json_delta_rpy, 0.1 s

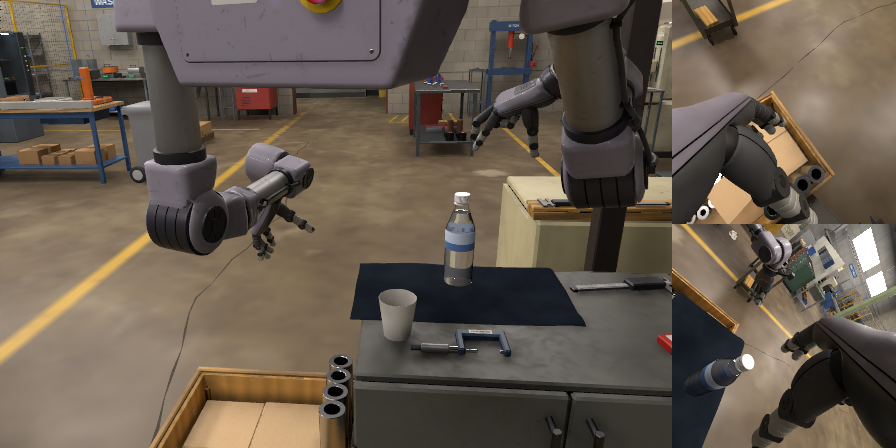R 542 -135 305, 30 16 -94, -12 98 13, 96, tips 15 -9 124, 26 103 125, 5 102 125, -11 40 67, -27 38 59. L 448 313 86, 47 -40 -79, 3 -88 46, 96, tips 15 13 123, 26 -105 124, 5 -106 125, -16 -106 122, -40 -102 103. Base. Camera -510 -259 515, 85 40 -34, 42 -91 -3

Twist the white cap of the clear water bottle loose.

{"right": {"position": {"x": -1.9, "y": 2.0, "z": -1.2}, "rotation": {"roll": 0.5, "pitch": 0.4, "yaw": -1.5}, "grip": 0.96, "thumb": {"thumb_x": 0.1, "thumb_y": 3.6, "thumb_z": 0.8}, "index": {"index_x": -0.2, "index_y": -1.7, "index_z": 0.3}, "middle": {"middle_x": 0.0, "middle_y": -2.4, "middle_z": 0.5}, "ring": {"ring_x": -0.1, "ring_y": 0.7, "ring_z": -0.9}}, "left": {"position": {"x": 12.8, "y": -11.7, "z": 5.1}, "rotation": {"roll": -0.8, "pitch": -1.7, "yaw": -5.6}}}
